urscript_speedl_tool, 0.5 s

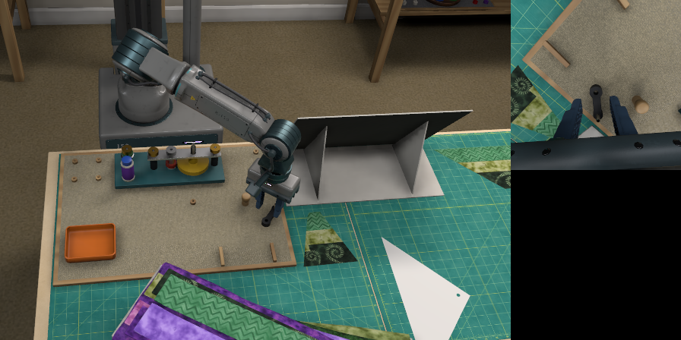R 133 1146 915, 0 100 0, -87 -1 49, 36. Base. Camera 1223, 7 74 67, 100 -9 0

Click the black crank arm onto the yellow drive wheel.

speedl(in_tool([-0.002, 0.000, 0.019, 0.00, 0.00, 0.00]), a=5)
rq_move(171)
set_base([0.000, 0.000, 0.000])
